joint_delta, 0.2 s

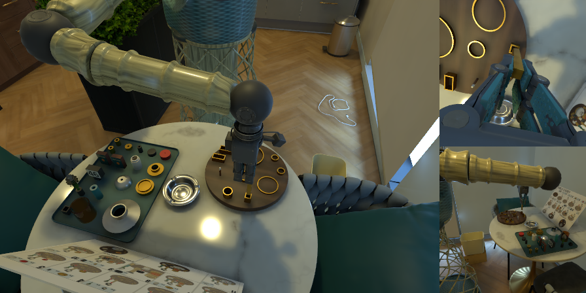R joints 81 34 88 94 82 83 -1, 782 -89 896, 0 0 -100, 88 -48 0, 11. Torso joints 716. Camera 1169 -229 1431, -68 13 -72, 22 98 -3

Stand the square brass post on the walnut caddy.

R490512511496520482475496
